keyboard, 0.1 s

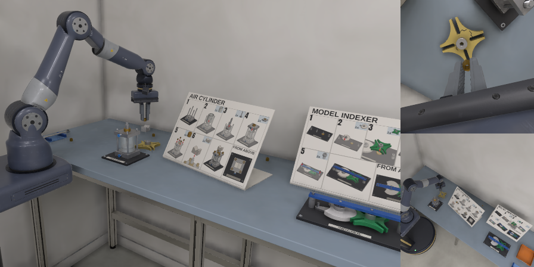R -231 385 1446, -1 100 0, -88 0 -47, 12. Base. Camera 523, 1 30 96, 100 -5 0

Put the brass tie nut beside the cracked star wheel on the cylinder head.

> a6 r4 s11 q9 x12
